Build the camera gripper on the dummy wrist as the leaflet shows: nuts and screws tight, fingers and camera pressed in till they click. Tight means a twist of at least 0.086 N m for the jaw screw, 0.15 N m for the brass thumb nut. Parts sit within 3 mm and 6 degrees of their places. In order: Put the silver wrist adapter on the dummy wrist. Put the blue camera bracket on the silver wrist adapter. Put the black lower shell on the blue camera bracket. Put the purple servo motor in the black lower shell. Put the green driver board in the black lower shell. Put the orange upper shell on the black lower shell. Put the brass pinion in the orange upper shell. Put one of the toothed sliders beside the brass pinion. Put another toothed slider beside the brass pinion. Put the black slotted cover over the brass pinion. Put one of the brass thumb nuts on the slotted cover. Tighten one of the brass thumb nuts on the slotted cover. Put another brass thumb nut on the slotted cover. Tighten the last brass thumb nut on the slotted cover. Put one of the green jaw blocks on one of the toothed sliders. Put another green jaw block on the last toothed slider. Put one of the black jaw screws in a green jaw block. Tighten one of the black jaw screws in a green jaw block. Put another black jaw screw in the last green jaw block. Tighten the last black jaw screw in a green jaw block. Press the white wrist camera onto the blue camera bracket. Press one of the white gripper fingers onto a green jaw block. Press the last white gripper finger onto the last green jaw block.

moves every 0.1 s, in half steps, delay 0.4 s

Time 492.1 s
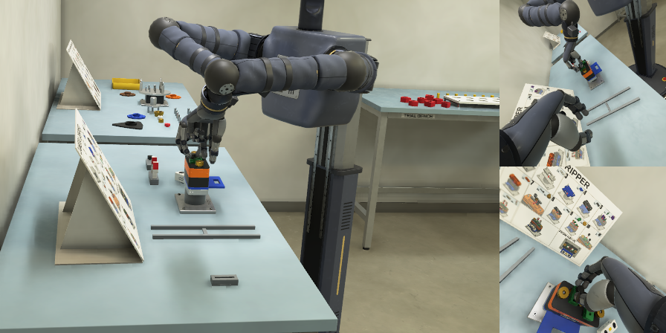C516 R469624713500600500401500485012t515533625i525559625m507562626r490542556l478542551e439551769 L485605635500600500530500405026t514474624i524433625m506433625r490460566l478461560e557553646

R499492503500398500500e464480589
R499494503500390500500t500501500r500500502l500500503e462488603
R499498503499388498500r500500502l500500502
R499500503497398499500e484488579
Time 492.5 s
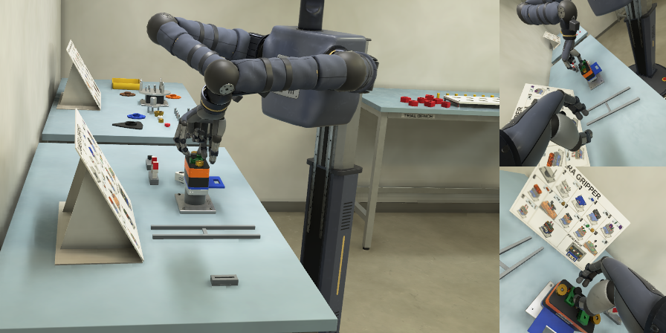C516 R469623713500600500408500462022t515528624i524565625m507566625r490541559l478540553e437547775 L485605635500600500530500405026t514474624i524433625m506433625r490460566l478461560e557553646

R498500501497408499500r500500502l501500501
R500498500499422498500r500500502l501500501
R499498498499436498500
R499498498499444498500e503486503
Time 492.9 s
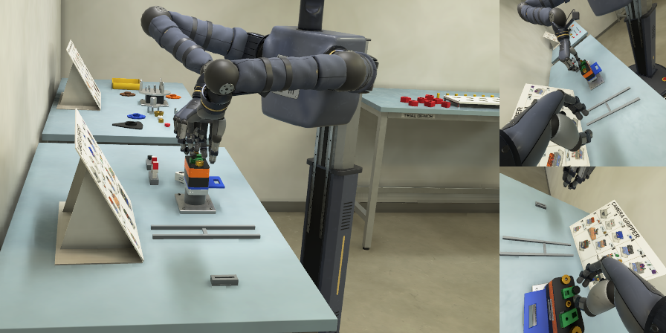C516 R469622714500600501461501408021t515529624i524565625m507565625r490541563l478540557e429544794 L485605635500600500530500405026t514474624i524433625m506433625r490460566l478461560e557553646

R498500496498448501500r500500501l500499501e491526508
R497500499498448501500e481566512
R498500501500440500500
R498500501500428500500
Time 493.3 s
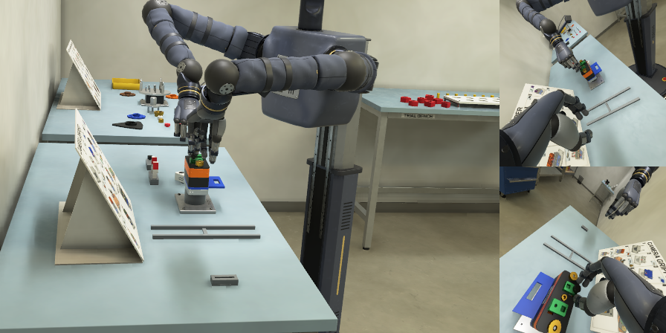C516 R469622714500600501519501402021t515529624i524565625m507565625r490540565l479540559e430538801 L485605635500600500530500405026t514474624i524433625m506433625r490460566l478461560e557553646

R500500500500414500500
R502500499500400500500
R502500499500390500500
R501500497500386500500e526530408
